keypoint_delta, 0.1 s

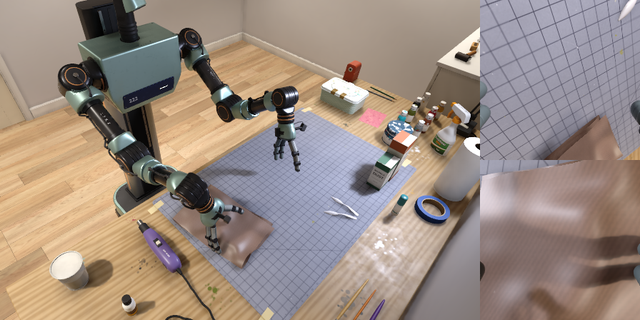R -5 875 575, 45 89 3, -52 29 -80, 126, tips 0 -75 145, 12 74 146, -12 74 147. L 204 791 818, 12 91 -40, 33 -42 -84, 124, tips 0 71 145, 12 -70 146, -12 -70 147. Camera 916, 3 70 72, 100 -4 0

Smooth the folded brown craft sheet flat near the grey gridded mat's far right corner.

R500505499499498502500501503t500500500i500500500m500500500 L500500499499503504502499497t500500500i500500500m500500500
